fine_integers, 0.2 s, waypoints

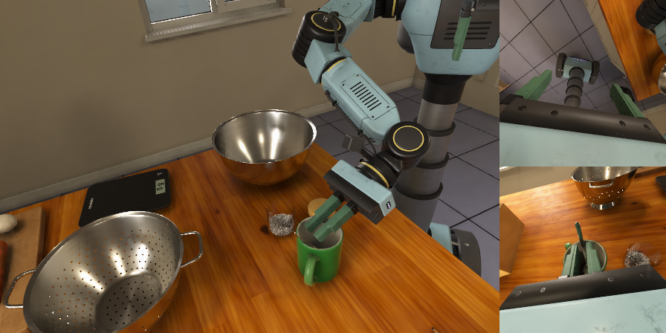R 670 -237 105, 70 -56 -44, -63 -78 1, 14. L 360 9 308, 0 0 -100, 0 -100 0, 110. Camera 1035 -167 511, -73 -36 -58, -37 92 -11
67019,-23694,10529,22679,-7888,14046,1446,36038,881,30767,31414,13,-2,11000

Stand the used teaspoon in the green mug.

65955,-22846,12428,22668,-7901,14047,5146,36029,886,30768,31414,13,-1,11000
